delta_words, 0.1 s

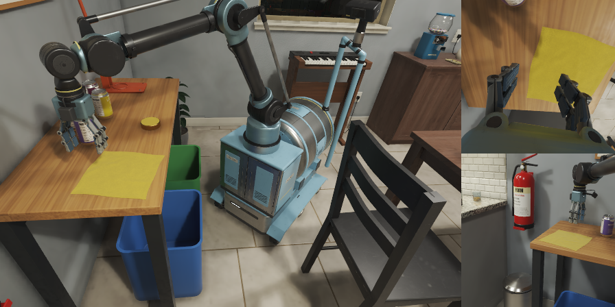R -418 461 667, 0 100 0, 100 0 -5, 80. Camera 1373, 3 58 82, 100 -5 0

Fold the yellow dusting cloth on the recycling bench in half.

R left 6 down 16 near 31 close 40
